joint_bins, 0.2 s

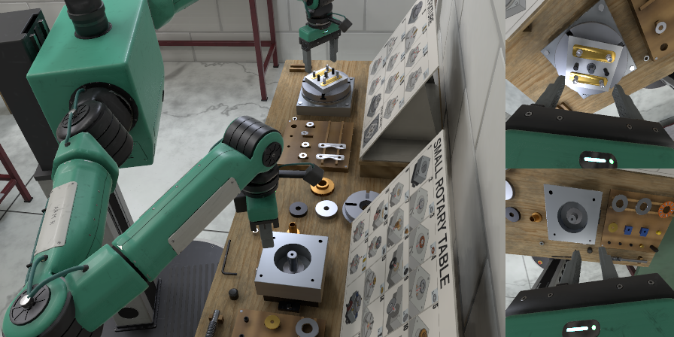R joints 109 89 -94 131 -80 101 -139, 377 -421 204, 0 0 -100, 3 -100 0, 30. L joints 90 52 -90 106 -90 90 -6, 568 264 121, 0 0 -100, -87 -50 1, 79. Torso joints 632. Base. Camera 410 -1024 906, -5 74 -67, 99 -4 -12

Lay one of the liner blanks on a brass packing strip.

128 128 128 128 128 128 128 70 130 116 131 130 130 132 126 184 128 128 128 128
